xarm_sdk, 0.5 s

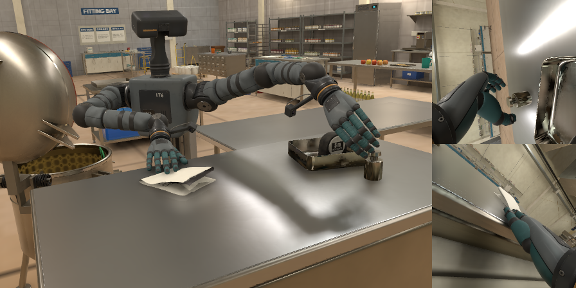R 465 217 1115, 39 22 -89, 78 44 45, 30, tips 55 104 74, 27 144 97, 4 153 102, -18 145 98, -40 123 86. L 466 710 1247, 0 71 -70, -100 0 1, 70, tips 15 -4 124, 21 -89 125, 4 -89 125, -13 -90 122, -28 -91 108. Camera 1368 670 1509, -91 -32 -28, -32 95 -4
right.set_servo_cartesian([464.8, 217.3, 1115.0, 153.5, -0.3, 119.4])
right.set_gripper_position(263)
right.move_thumb(55.1, 103.8, 74.4)
right.move_index(26.9, 143.6, 97.0)
right.move_middle(4.3, 153.3, 102.0)
right.move_ring(-17.5, 144.8, 97.6)
right.move_little(-39.7, 122.6, 85.6)
left.set_servo_cartesian([466.4, 710.0, 1246.7, 179.5, 45.2, -90.6])
left.set_gripper_position(621)
left.move_thumb(15.2, -4.2, 124.4)
left.move_index(21.3, -89.5, 125.1)
left.move_middle(3.7, -89.0, 125.4)
left.move_ring(-12.7, -89.9, 121.7)
left.move_little(-27.7, -91.5, 108.4)

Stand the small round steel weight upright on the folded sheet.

right.set_servo_cartesian([465.1, 216.6, 1111.7, 154.5, -0.2, 119.3])
right.set_gripper_position(236)
right.move_thumb(55.9, 103.9, 74.2)
right.move_index(27.3, 140.4, 99.8)
right.move_middle(3.4, 150.1, 106.0)
right.move_ring(-17.5, 144.6, 97.8)
right.move_little(-39.7, 122.6, 85.7)
left.set_servo_cartesian([467.0, 727.6, 1204.8, 179.6, 45.2, -90.6])
left.set_gripper_position(622)
left.move_thumb(15.3, -4.0, 124.4)
left.move_ring(-12.7, -90.3, 121.7)
left.move_little(-28.0, -91.7, 108.8)
